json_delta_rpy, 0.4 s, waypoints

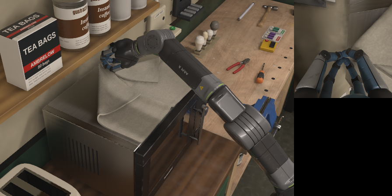R 539 -505 360, 59 -57 -57, 20 79 -58, 3, tips 0 -10 144, 10 -5 144, -1 9 144, -7 0 143. Camera 702 625 1093, -21 -76 -62, -97 25 3

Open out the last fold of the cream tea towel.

{"arm": {"position": {"x": 14.7, "y": -14.1, "z": -34.7}, "rotation": {"roll": 4.0, "pitch": 4.2, "yaw": 0.2}, "grip": 0.00, "thumb": {"thumb_x": 0.0, "thumb_y": 7.7, "thumb_z": -5.0}, "index": {"index_x": -14.0, "index_y": 4.9, "index_z": -8.0}, "middle": {"middle_x": 0.1, "middle_y": -14.6, "middle_z": -8.4}, "ring": {"ring_x": 11.5, "ring_y": -0.2, "ring_z": -7.1}}}
